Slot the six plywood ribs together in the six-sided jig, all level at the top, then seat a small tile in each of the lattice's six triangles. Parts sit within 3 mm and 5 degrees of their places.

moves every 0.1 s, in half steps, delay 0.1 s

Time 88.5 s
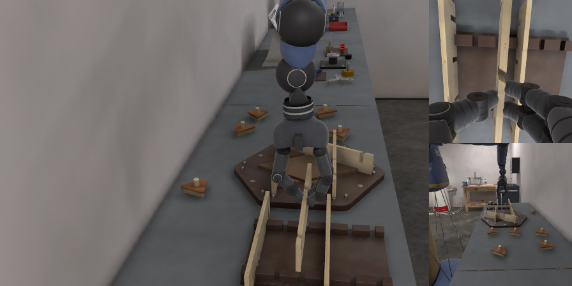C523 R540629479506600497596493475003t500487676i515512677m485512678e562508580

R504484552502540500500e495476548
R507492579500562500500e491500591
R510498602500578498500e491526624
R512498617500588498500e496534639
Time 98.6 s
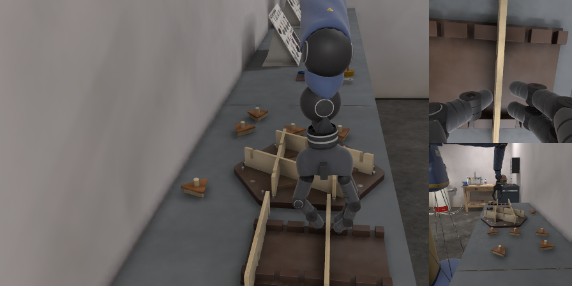C523 R551645472508600498597492477020t500478676i515521678m485521678e564511569

R503498503
hold
hold
hold
R501504498
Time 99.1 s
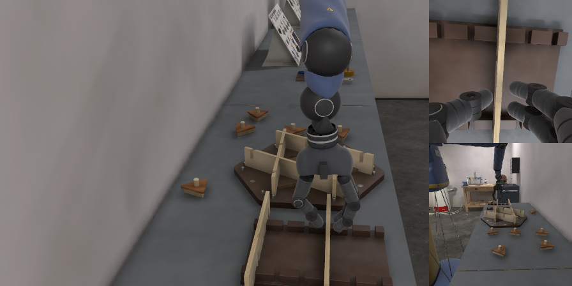C523 R551645472508600498597492477020t500478676i515521678m485521678e564511570

R501510498
R501522498500498502500
R501530496
R503526495
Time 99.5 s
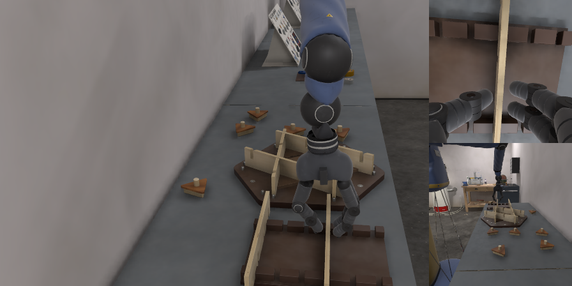C523 R551650472507600498597493478020t500478676i515521678m485521678e564514568

R503516497
hold
hold
Rt500503500i500497500m500496500
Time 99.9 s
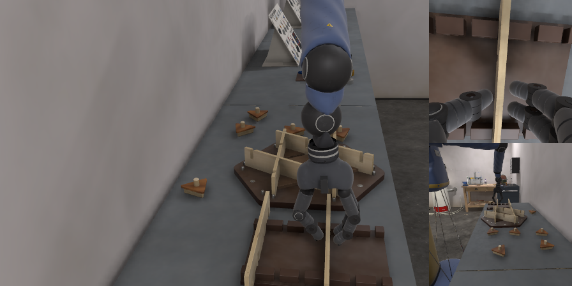C523 R551652472507600498597493478020t500478676i515521678m485521678e564516567

Rt500504500i500496500m500495500
hold
Rt500504500i500496500m500495500
Rt500504500i500496500m500495500
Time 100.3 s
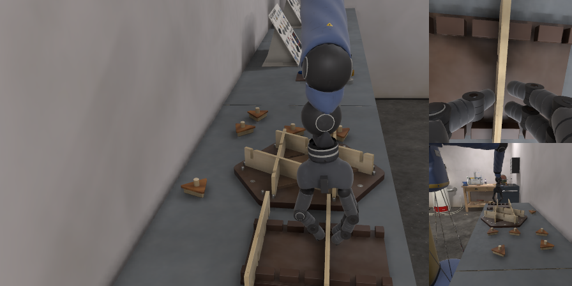C523 R551652472507600498597493478012t500482676i515517678m485516678e564516568

Rt500504500i500496500m500495500
Rt500504500i500496500m500495500
Rt500499500i500496500m500500499
Rt500501500i500499500m500498499
Rt500510496i500494498m500492497
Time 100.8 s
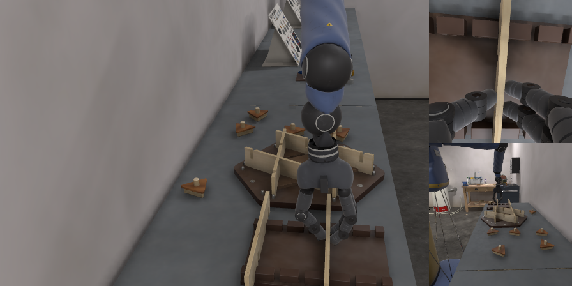C523 R551652472507600498597493478006t500484677i515513678m485513679e564516568

Rt500520491i500488494m500485494
Rt500525487i500482491m500480491
hold
hold
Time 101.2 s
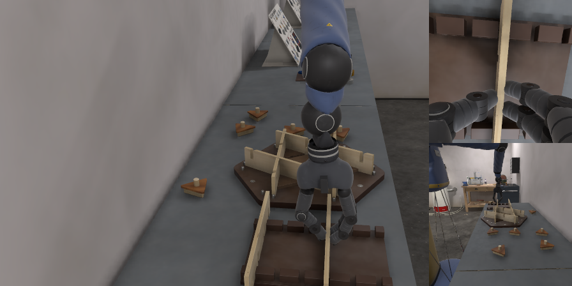C523 R551652472507600498597493478003t500486676i515512677m485512678e564516568

R502488500
R502474500
R500448500e499466504
R502422500e500448508
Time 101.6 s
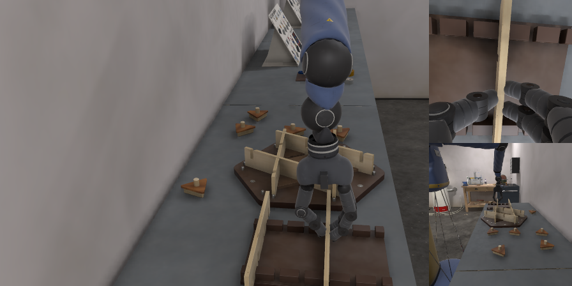C523 R551647472507600498597493478003t500486676i515512677m485512678e564512569

R502408500e500442510
R503410503e501448512
R502430508500504498500e500458516
R507462521501508498500e496480528
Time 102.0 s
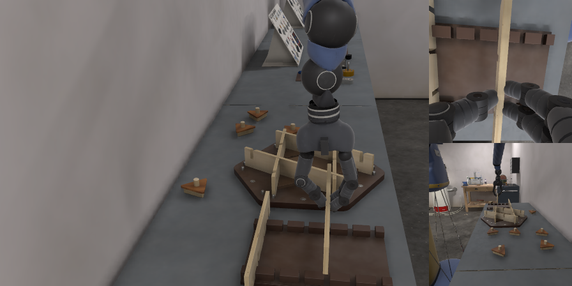C523 R551630472506600498597493478003t500487676i515512677m485512678e564502571

R510482551502518500500
R513492581500530500500
R518498607500540498500
R521498620500544498500e491516632
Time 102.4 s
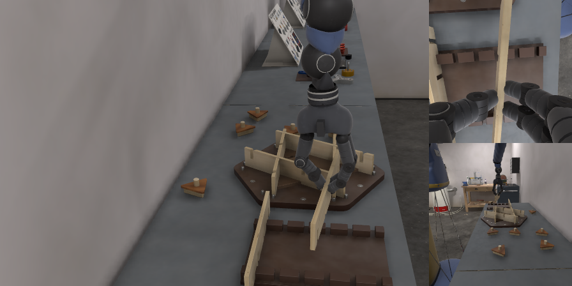C523 R553627485506600497592493461003t500487676i515512677m485512678e562499584

R522500626500548500500e498510636
R520498627500548500500e506508636
R520498625501548498500
R519498623501548498500
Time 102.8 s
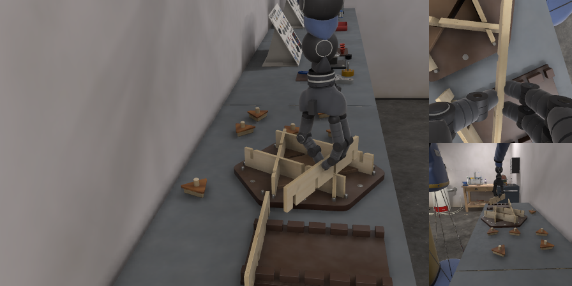C523 R557627513504600494572493431003t500487676i515512677m485512678e562501614

R519498623501546498500e527510627
R519498623501546498500e533506630
R520496608501542498500e535508611
R516500591502534500500e533506595
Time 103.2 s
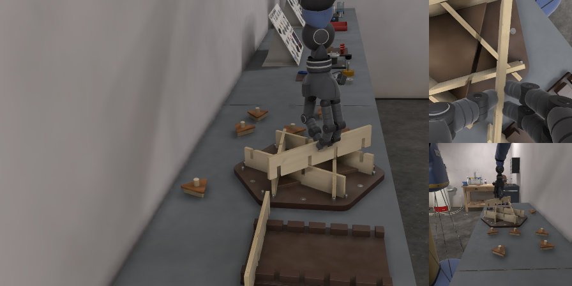C523 R561627543503600492541492409003t500487676i515512677m485512678e570504649

R512510559502522500500
R507520529502512500500
R504524509502506500500
R500518502
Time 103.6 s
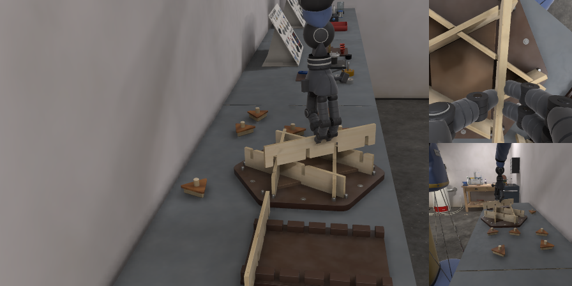C523 R563631552502600493530492405003t500487676i515512677m485512678e573507657

R500508500
hold
hold
R503496497
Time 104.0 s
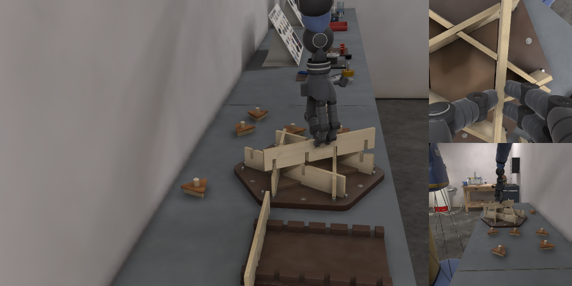C523 R563633552502600493529493405003t500487676i515512677m485512678e573508657

hold
hold
hold
R503496495
hold
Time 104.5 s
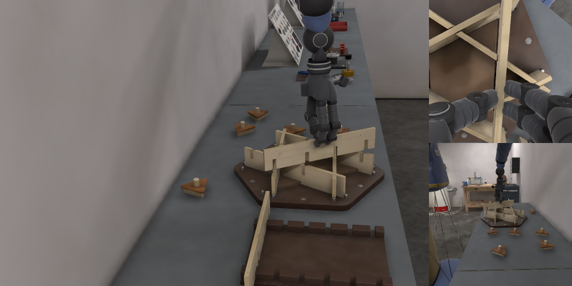C523 R563633552502600493529493405003t500487676i515512677m485512678e573508657

hold
R501498498
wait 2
R501500498
R501504498500498500500
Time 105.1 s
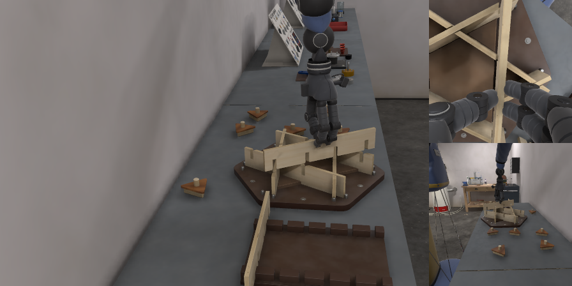C523 R563633552502600493529493405003t500487676i515512677m485512678e572508657

R500506500498498500500
R500506500
R501506498
R503510497
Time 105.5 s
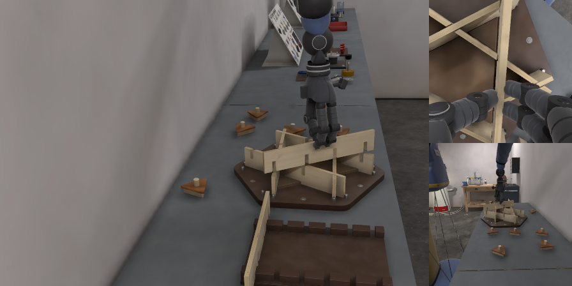C523 R562634552502600492530492405003t500487676i515512677m485512678e573509658

R501518498
R501524498
R501522498
R502518500
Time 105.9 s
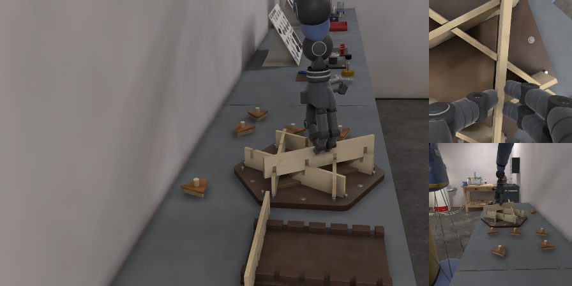C523 R562639552502600492530492405003t500487676i515512677m485512678e572512657

R502512500
R501510498e500506500
R501512498e497506497
R501514498
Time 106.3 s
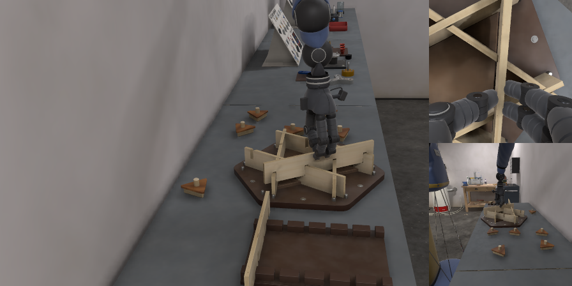C523 R562643552502600492530492405003t500487676i515512677m485512678e572515656

R501516498
R501516498
R503518497
R503516497
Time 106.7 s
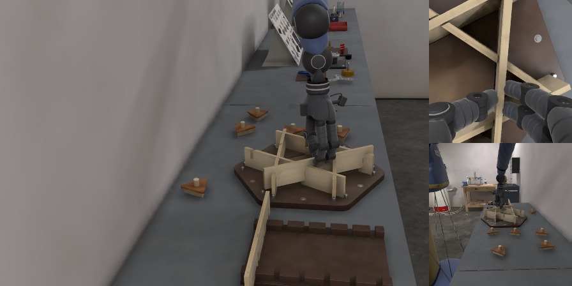C523 R562646552502600492530492405003t500487676i515512677m485512678e572517656

R501514498
R501510498
hold
hold
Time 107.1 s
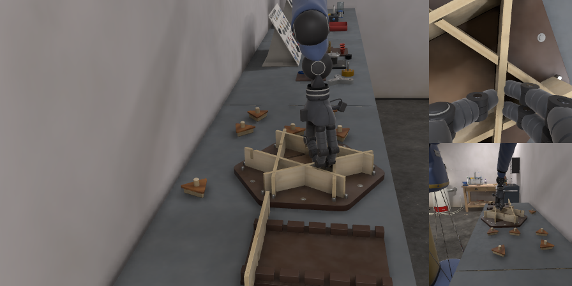C523 R562650552502600492530492405003t500487676i515512677m485512678e572520656

hold
R501498498
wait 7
Rt500516493i500487495m500486495
Rt500505498i500496499m500496499
Rt500499500i500501500m500501500
Rt500498500i500502500m500502500
Rt500498500i500503500m500503500
hold
hold
Rm500503500
R501496498
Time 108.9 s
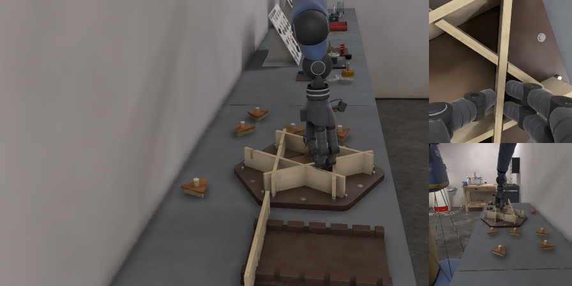C523 R562650552502600492530492405009t500483676i515515678m485513678e572520656

R502488500m500503500
R502476500m500503501
R502458501
R500448498500498500500t500496500i500505500m500505500
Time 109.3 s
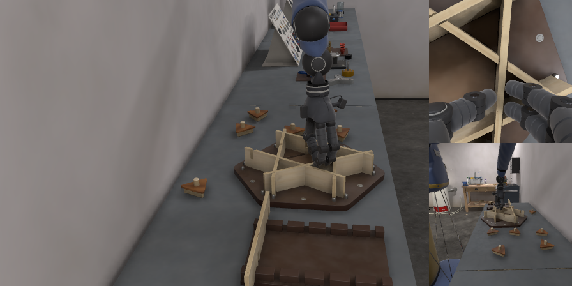C523 R562647552502600492530492405010t500483676i515516678m485516678e572518656

R493462487500494500500t500495500
R480482470502488500500
R464494443502478500500e475490438
R449496418500468500500t500499500e469490415
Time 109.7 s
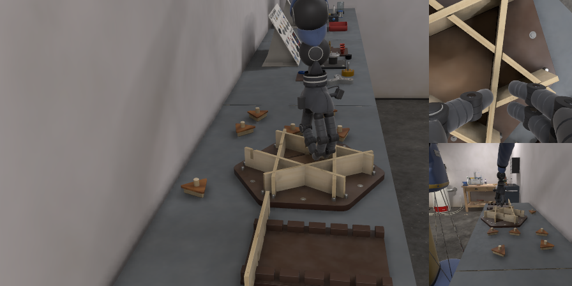C523 R559640548502600492537492407019t500479676i515520678m485520678e571514654

R441498401500462500500i500501500e467494397
R438498396500458500500e468492386
R433496395500456502500
R433500395500456502500
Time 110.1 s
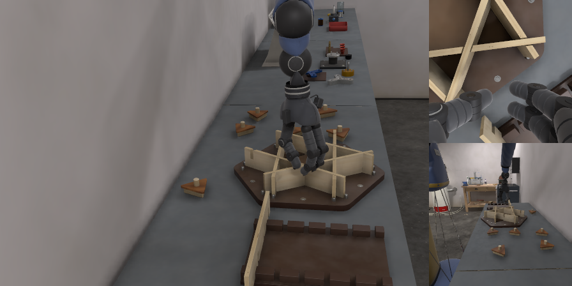C523 R545640527506600493562491422020t500478676i515521678m485521678e564511632

R433500395500458502500
R433498395500458502500
R435496392499456502500e498492365
R435494394499458504500e507490358
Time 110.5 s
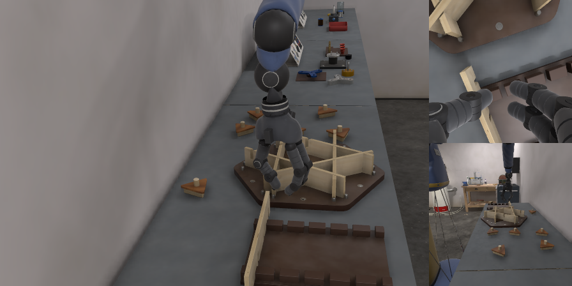C523 R530640504508600496584491447020t500478676i515521678m485521678e561510603

R439494400499460504500
R447496410501464504500
R461510433500474502500
R475516457499484502500
